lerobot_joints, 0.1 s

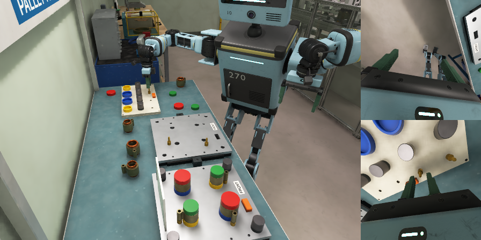R joints 118 110 -97 121 -92 89 -109, 273 -545 954, 0 0 -100, -87 -50 0, 30. L joints -4 123 45 123 122 -85 51, 373 294 1127, 0 0 -100, 0 -100 0, 110. Torso joints 442. Base. Camera 1296 372 1589, -69 -47 -55, -55 83 0
{"right_j1.pos": 117.6, "right_j2.pos": 110.2, "right_j3.pos": -96.5, "right_j4.pos": 121.1, "right_j5.pos": -92.2, "right_j6.pos": 89.4, "right_j7.pos": -109.1, "right_grip.pos": 27, "left_j1.pos": -4.0, "left_j2.pos": 123.4, "left_j3.pos": 44.7, "left_j4.pos": 122.9, "left_j5.pos": 121.9, "left_j6.pos": -84.7, "left_j7.pos": 51.4, "left_grip.pos": 100, "t1.pos": 442.0, "forward.pos": 0.0, "left.pos": 0.0, "turn_left.pos": 0.0}

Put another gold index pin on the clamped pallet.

{"right_j1.pos": 117.3, "right_j2.pos": 109.7, "right_j3.pos": -100.2, "right_j4.pos": 120.6, "right_j5.pos": -94.2, "right_j6.pos": 85.9, "right_j7.pos": -108.9, "right_grip.pos": 27, "left_j1.pos": -3.8, "left_j2.pos": 123.3, "left_j3.pos": 44.8, "left_j4.pos": 122.9, "left_j5.pos": 122.0, "left_j6.pos": -84.8, "left_j7.pos": 51.5, "left_grip.pos": 100, "t1.pos": 441.4, "forward.pos": -0.1, "left.pos": -0.2, "turn_left.pos": 0.0}
